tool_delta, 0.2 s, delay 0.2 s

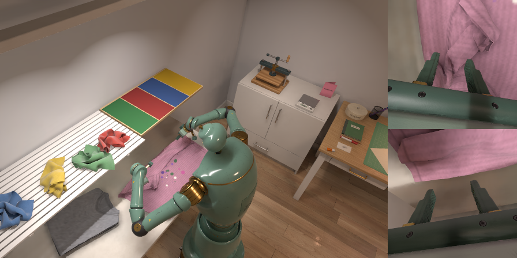R 14 1438 1372, -37 89 26, -58 0 -81, 61. L -208 1429 973, -1 93 37, 60 30 -74, 44. Base. Camera 2302, 5 70 71, 100 -8 0

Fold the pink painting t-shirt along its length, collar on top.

R500500500500500500500 L472493509493506475500 B500500500
